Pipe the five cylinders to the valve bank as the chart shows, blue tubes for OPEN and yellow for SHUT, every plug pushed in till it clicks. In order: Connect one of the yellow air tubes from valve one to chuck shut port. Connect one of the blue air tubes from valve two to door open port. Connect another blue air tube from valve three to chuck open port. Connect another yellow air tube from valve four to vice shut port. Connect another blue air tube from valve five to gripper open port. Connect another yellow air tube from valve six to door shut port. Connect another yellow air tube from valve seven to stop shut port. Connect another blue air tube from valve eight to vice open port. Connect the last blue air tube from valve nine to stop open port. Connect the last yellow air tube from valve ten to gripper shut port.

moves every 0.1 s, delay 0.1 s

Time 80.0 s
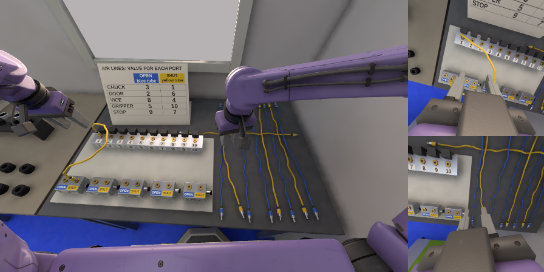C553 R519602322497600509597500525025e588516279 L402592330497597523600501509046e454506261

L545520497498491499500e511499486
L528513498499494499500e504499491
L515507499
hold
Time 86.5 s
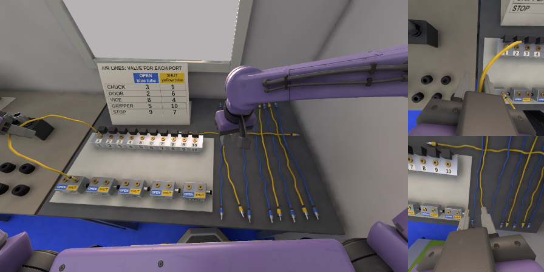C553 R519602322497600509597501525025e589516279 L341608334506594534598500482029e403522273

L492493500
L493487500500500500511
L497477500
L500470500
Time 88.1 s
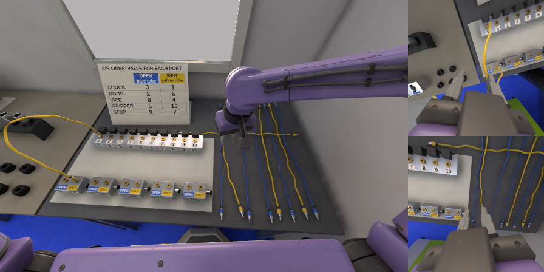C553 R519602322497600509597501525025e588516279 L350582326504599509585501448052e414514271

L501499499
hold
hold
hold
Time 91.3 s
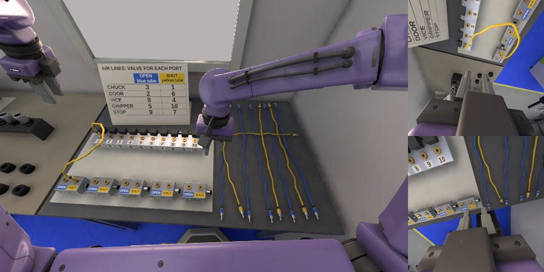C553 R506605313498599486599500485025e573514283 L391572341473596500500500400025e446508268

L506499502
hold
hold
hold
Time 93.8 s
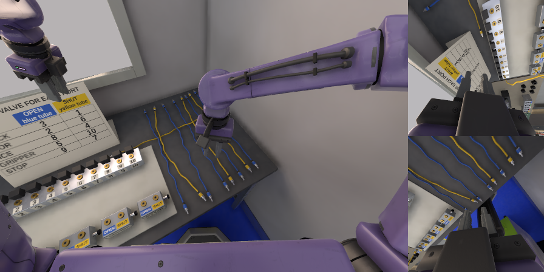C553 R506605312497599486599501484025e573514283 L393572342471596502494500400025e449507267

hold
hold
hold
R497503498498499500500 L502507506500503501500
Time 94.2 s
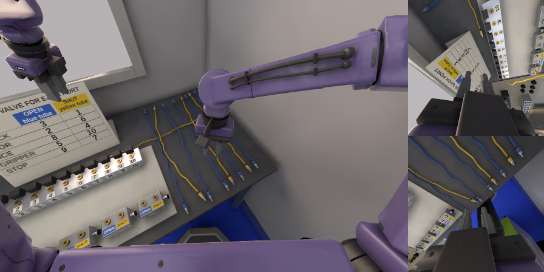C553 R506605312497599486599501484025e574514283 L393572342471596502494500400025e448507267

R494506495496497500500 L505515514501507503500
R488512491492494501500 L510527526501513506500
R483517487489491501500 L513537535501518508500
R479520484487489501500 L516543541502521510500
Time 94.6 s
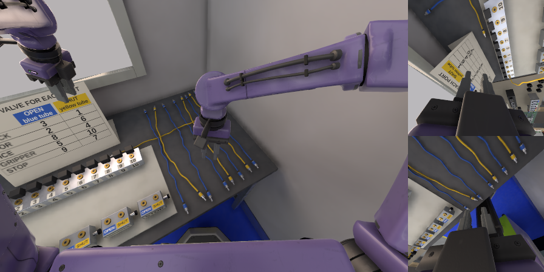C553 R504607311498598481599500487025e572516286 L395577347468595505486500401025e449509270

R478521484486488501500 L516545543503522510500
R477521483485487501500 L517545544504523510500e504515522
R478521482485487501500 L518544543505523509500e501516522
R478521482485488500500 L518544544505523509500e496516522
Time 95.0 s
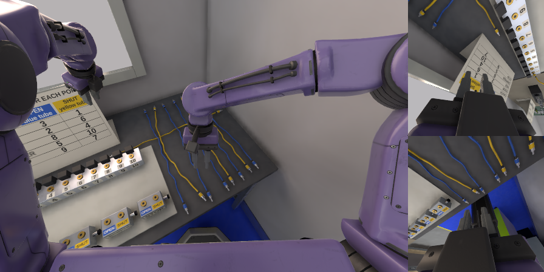C553 R497614305501594465600500501025e566522294 L400591360460590516462500407025e452514277

R477521482485488499500 L518545545506523509500e498520524
R478521484486488499500 L519546546507523509500
R478521484486488498500 L520546546507523508500
R479521485486488498500 L522545545508523508500
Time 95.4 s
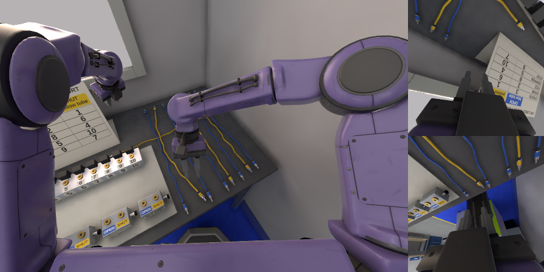C553 R490620300508587451599500515025e556532301 L405605375457585531440500420025e451520285

R479521485485488497500 L523542545508523507500
R480522486486489497500 L522542544509523507500
R481524486488490497500 L521543544509523506500
R484528488490491497500e470538505 L518545541509521505500
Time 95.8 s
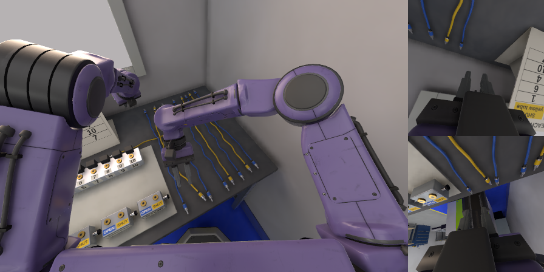C553 R483627295518577439596500528025e544543305 L412619389461578548422500437025e452530293

R488532491493493498500 L516547536508518504500
R493536495495495498500e484537504 L514550526506513503500
R497538498e492537505 L511552517504509502500
R499533499e498532505 L507546509
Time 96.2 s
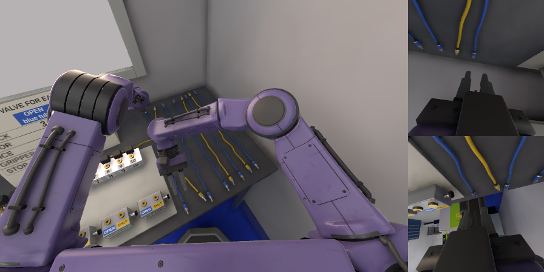C553 R479638292525571435593500536025e535555306 L417635400468572561412500453025e453543301

R500525499 L502536504502503501500
R500515499 L500521502
hold
L500502500
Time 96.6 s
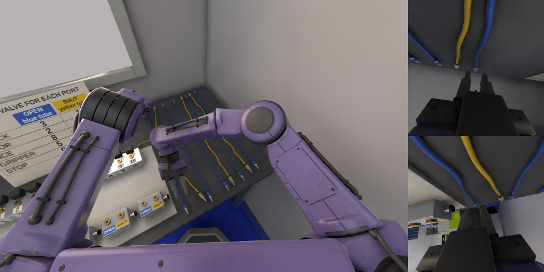C553 R479646292526571434593500536025e534564307 L418646402469571563410500456025e455554304

R500500500 L500501499
hold
hold
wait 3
L500500499
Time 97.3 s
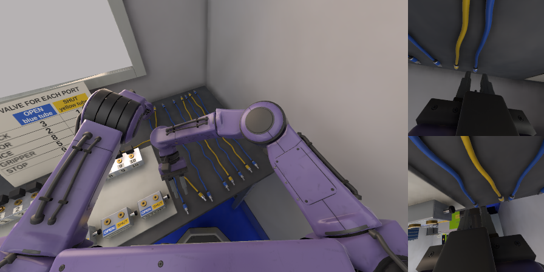C553 R479646292525571435593500536025e534564308 L418647402469571563410500456025e455555305

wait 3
R502503495500498500500 L498502505500498500500
R504506489500497500500 L496505510500497500500
R506511482499495500500 L493510516500495500500
R507514477500494500500 L491514520500494500500
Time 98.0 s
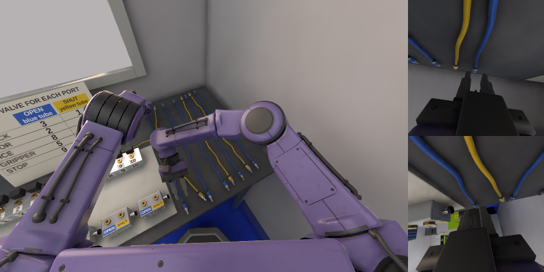C553 R480647290527571435593500538025e534564308 L417648404468571563411500454025e455557305

R507516477500495500500 L490515520500495500500
R506515480500496500500e503510502 L491514516500496500500
R505512485e506511503 L494511511
R504509489e508513504 L496508507
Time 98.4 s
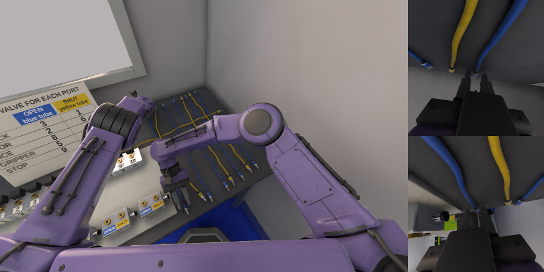C553 R482652283530571436590500543025e534565308 L414652410464571560414500449025e450566308

R503507494 L498505504
R502505497 L499503502
L500503500
R501503499
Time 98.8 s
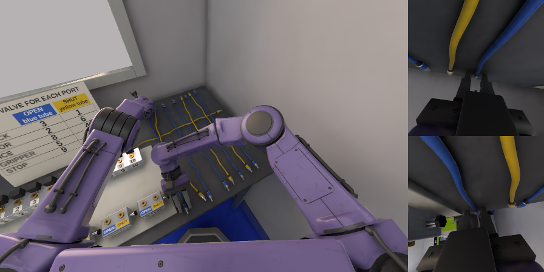C553 R483654281530571436590500543025e535568309 L413654411464571561414500449025e448570308

hold
R501503499500500500475 L499503500500500500475
hold
hold
L500503500
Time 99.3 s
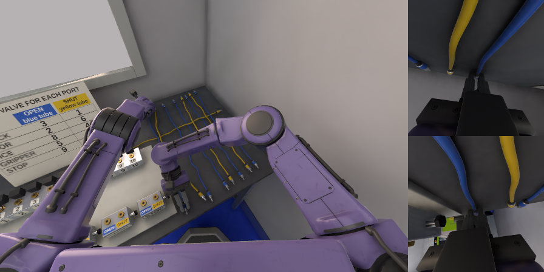C553 R483654282530571437590500543011e535568309 L413654411464571561414500449011e448570309

R500502499 L500502500
R500497500 L500496499
R499490501 L500488498499500499500
R499479503501500501500 L501474495498499499500
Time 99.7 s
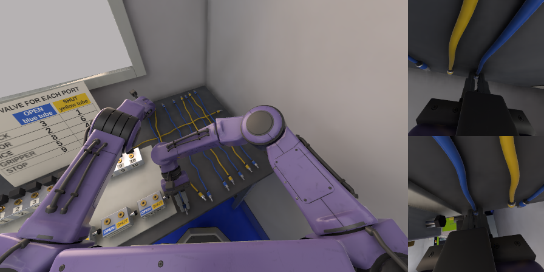C553 R483653281530571437590500543011e535568309 L413654411464571561414500449011e448570308

R499471505503500501500 L501459492496496498500
R501468508506501503500e513473501 L502447485493492495500
R503470510508501504500 L501440480490488493500e493447489
R504472512510501505500 L501437475487486491500e491448487
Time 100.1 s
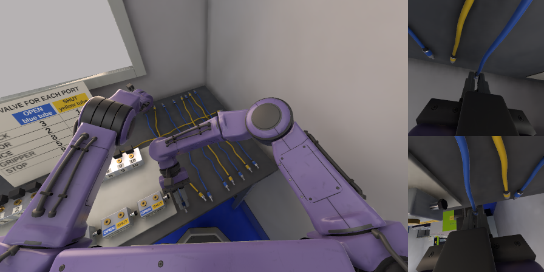C553 R483646283529573438590500543011e537562309 L413643409463573557416500446011e448559307

R505474512512501505500 L501435473486485489500
R505474513512501505500 L501436472486484488500
R505475514513501505500 L501436470486483487500
R505475516512502505500 L502438467487483487500
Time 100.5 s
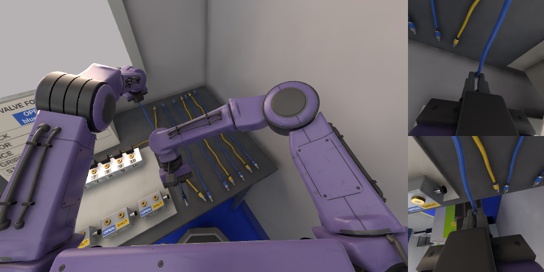C553 R484638287524582448591500542011e544552308 L413623401464584541426501433011e445543302

R506477519512502505500 L503440464487482487500
R508479522512502505500e523478495 L504444458488482486500
R509481524512501505500 L505448453489482486500
R510483527512501505500 L505454447490482485500
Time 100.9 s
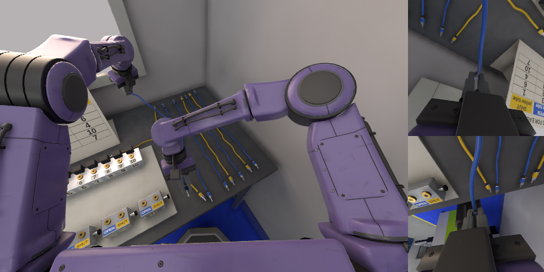C553 R486630292518589459592500540011e550543306 L415604390471593523440501420011e441532296

R510484529512501505500 L506459442490481485500e493464467
R511485531512501505500 L506462439491481485500
R511486532512502505500 L506462438492481485500
R512487532512502504500 L507462438493481484500
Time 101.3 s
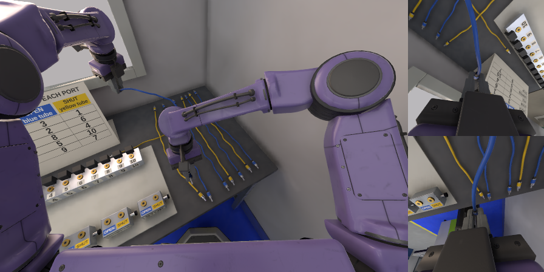C553 R489625302512595471592500539011e558537305 L416590372483598509458501409011e439520286

R511487531512502504500e520490494 L507462440494482484500
R509488527510501504500 L506468448495484486500
R507490520508501503500 L504474460496488489500
R504494513 L503485476497492493500
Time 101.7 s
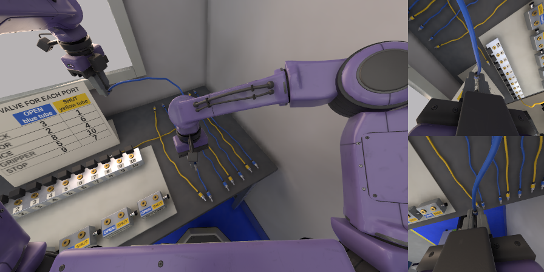C553 R492621312506598483593500537011e564534303 L419578354499600502477502403011e435509271

L501492489
R501499503501500500500
hold
hold
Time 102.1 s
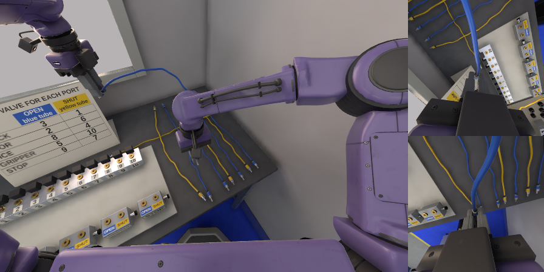C553 R493619315505599487593500536011e566533302 L419574348504600500484501401011e434507267

hold
hold
hold
B500500502
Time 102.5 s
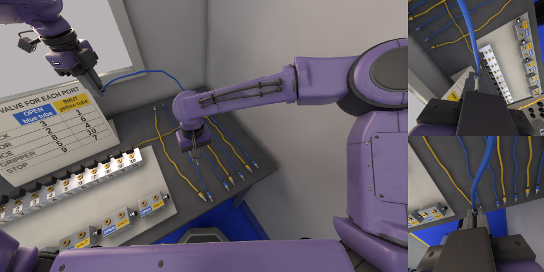C553 R493619315505599487593500536011e566533302 L419574348505600500484500401011e434507266

B500500507
B501500516
B501500527
R498500500 L498500499 B501500537
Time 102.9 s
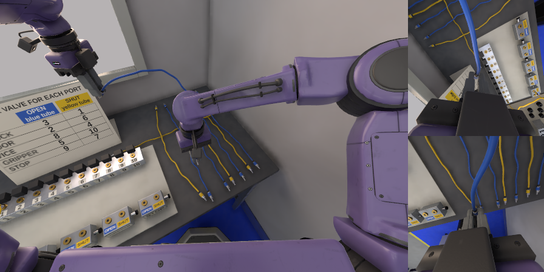C553 R493619315505599487593500536011e566533302 L419574347505600500484500401011e434507266

B501500545
B502500553
L499500499 B502500560
B502500567
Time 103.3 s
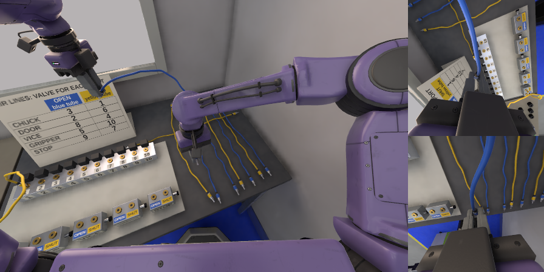C553 R493619315505599487593500536011e566533302 L419574347505600500484500401011e434506266

L499500499 B503500573
B503500578
B503500582
R499500499 B503500585
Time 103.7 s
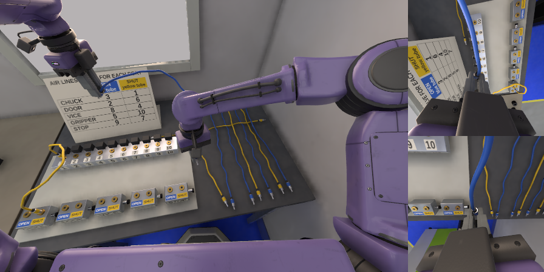C553 R493619315505599487593500536011e565533302 L419574347505600500484500401011e433506266

R499499499 B503500587
B503500587
B503500587
B503500585
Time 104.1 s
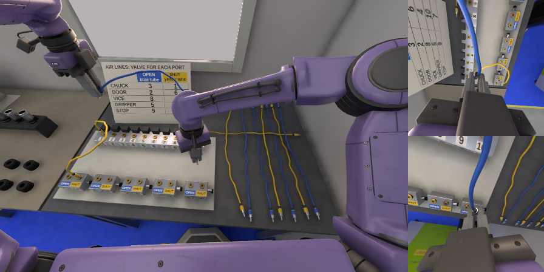C553 R493619315505599487593500536011e565533302 L419574347505600500484500401011e434506266

B503500583
B503500579
B503500575
B502500569
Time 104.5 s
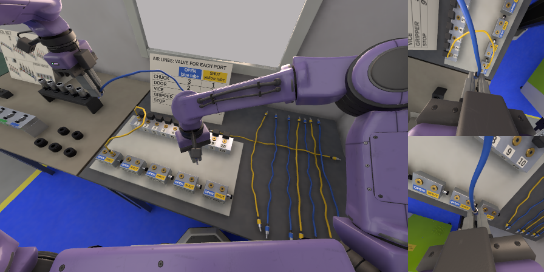C553 R493619315505599487593500536011e565533302 L419574347505600500484500401011e434506266

B502500562
B502500554
B502500546
R502500500 L502500500 B501500538
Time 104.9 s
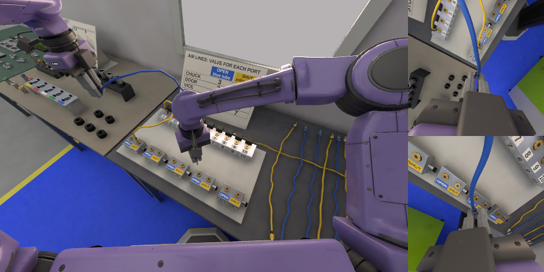C553 R493619315505599487593500536011e566533302 L419574347505600500484500401011e434506266

B501500529
L502499500 B501500519
B501500510
L502499501
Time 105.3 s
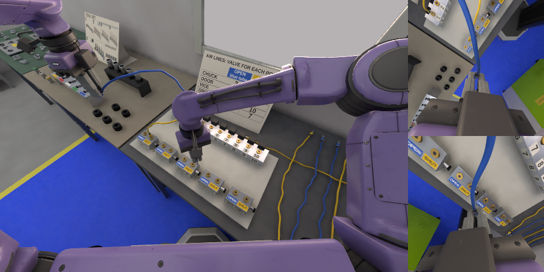C553 R493619315505599487593500536011e566533302 L419574347505600500484500401011e434506266

L502500501
R501500500
hold
hold
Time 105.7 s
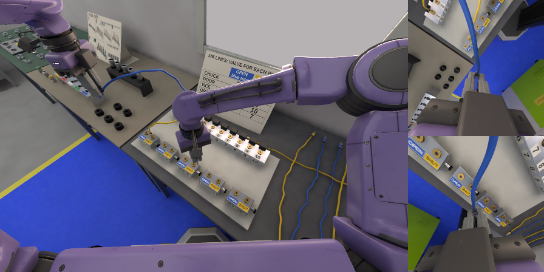C553 R493619315505599487593500536011e565533302 L419574347505600500484500401011e434507266

hold
R501501506502500501500 L503504498499498497500
R502503514505500502500 L506509496499496494500
R503506526510500504500 L510516494498492488500
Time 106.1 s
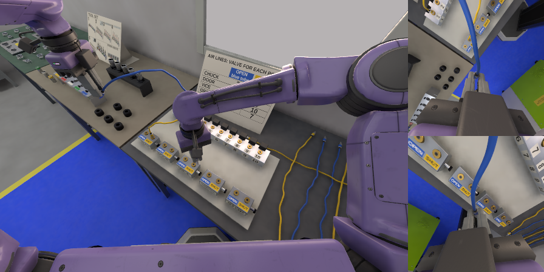C553 R493619316504599488593500536011e566533302 L420574347506600499485500401011e434507266

R503508535514500505500 L512522492498489484500
R504509541516500506500e511504501 L515525492499487481500
R504509543517500507500e512505502 L516526492499487480500
R505509545517500507500e512507503 L517525492500487480500
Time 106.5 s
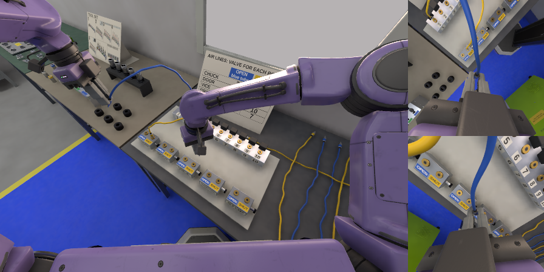C553 R494622327499600502593500536011e568533302 L424581345523597499497500400011e429507266

R506508546517500507500e511505502 L518525492501486479500
R507508546518500506500e509505502 L518525492502486479500
R506508545518500507500 L517525492502486480500
R505508544518500507500 L517526493503487480500
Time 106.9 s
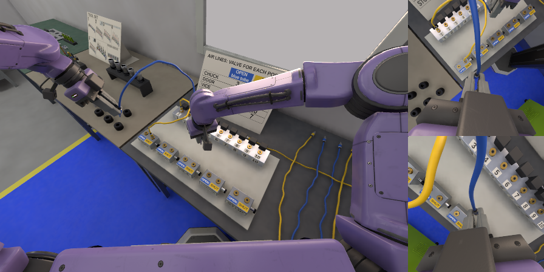C553 R496625340492598518593501536011e571535303 L429589343542591505510500400011e421508264

R504508544517500507500 L517526493504487480500
R504508545517500506500e503508504 L516525493505487480500
R504508545517500506500e502510505 L515524493505486481500
R502508545517500506500e500512506 L514525495505487483500
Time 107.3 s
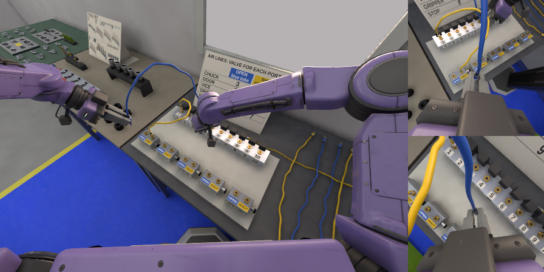C553 R497628356485591538593501536011e573537304 L435598340561577517527500404011e412510261

R498507545516500506500e496513507 L515526497504489486500
R491505544515500506500e490515509 L516530500503492491500
R484503543513500505500 L518533503502495496500
R478501542512500505500 L520537506500497500500e497514523
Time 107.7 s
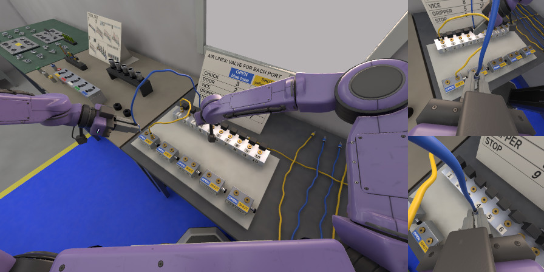C553 R496630371479582553593500536011e572541306 L440607340569566528538500407011e402515260

R475500542511500504500 L521539507499498503500e504513528
R473500541510500504500 L521540508498499505500
R473500538509500504500 L520539508498500505500
R476503531507500503500 L518535507499500504500
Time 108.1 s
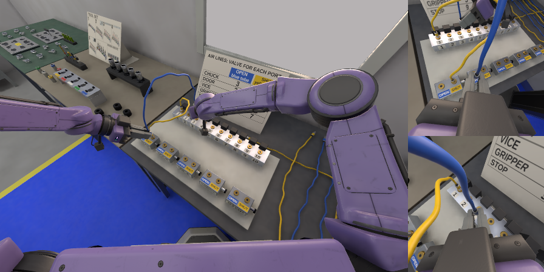C553 R488630384476574562593500536011e564547309 L446619342567568529540500408011e401519268

R480507522 L516530507
R484510515503500501500 L514525506
R487511510 L513522506
R490510508 L512519505
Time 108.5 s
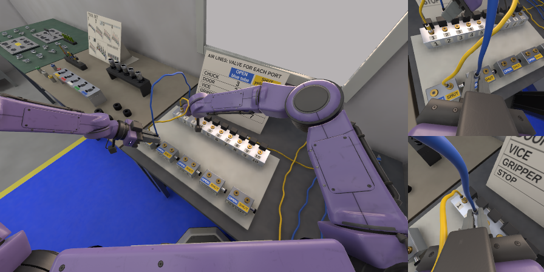C553 R482633391474571566593500536011e557554311 L452629345565570528540500408011e402525277

R492508505 L510515504
R495505504 L506510502
hold
hold
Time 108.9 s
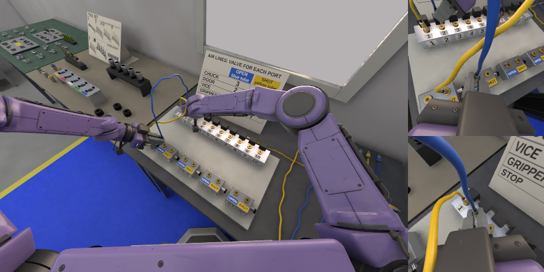C553 R479635393474570566593500536011e553557311 L455634346565570528540500408011e401529281

hold
hold
hold
R500503501 L499503500
R500506501 L498506499
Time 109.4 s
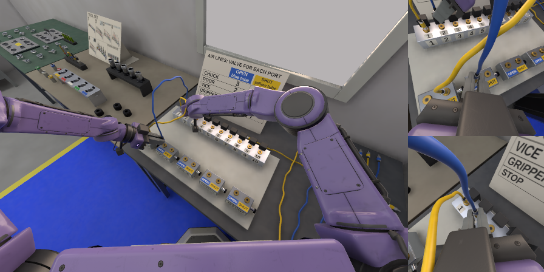C553 R479635393474570566593500536011e553558312 L455634346565570529540500408011e401530281

R500509501 L498509499
R500510501 L498511500
R500509500 L499509500
R501507500 L500507500
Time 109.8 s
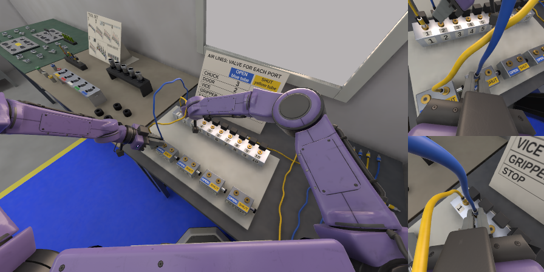C553 R479638394474570566593500536011e552559312 L454637346565570528540500408011e400532282

L500504500
hold
hold
hold
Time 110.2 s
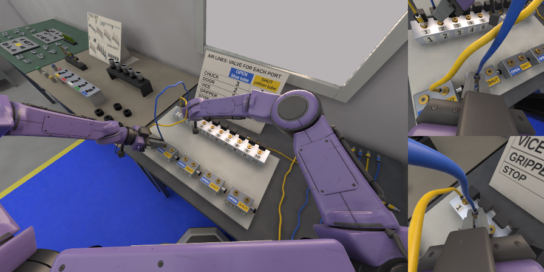C553 R479639394474570567593501536011e552560312 L454638346566570529540500408011e399533283

hold
R500505500 L500505500e504500504
R500509500e501508501 L500509500e504503506
R500513500 L500513500e502507507
R500514500 L500515501e499510506
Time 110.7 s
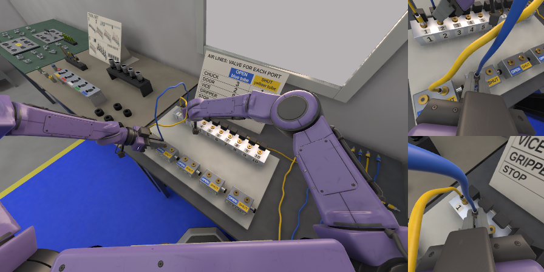C553 R479640394474570567593500536011e552561313 L454639346566570529540501408011e400534284

R500514500 L500514501e500508506
Le501505505
hold
R500508500 L500509501498500502500
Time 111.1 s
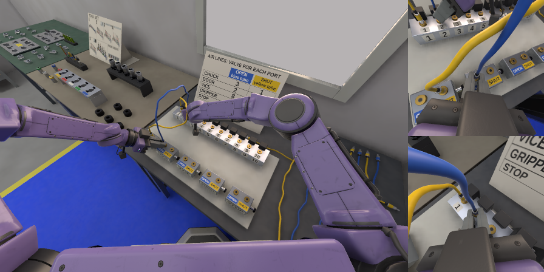C553 R479642395474569568593500536011e552563314 L454641347566569530540501408011e399536285

R500506500 L500507501
R500503500 L500504501
R500501500 L500502501
R500499500 L500499501
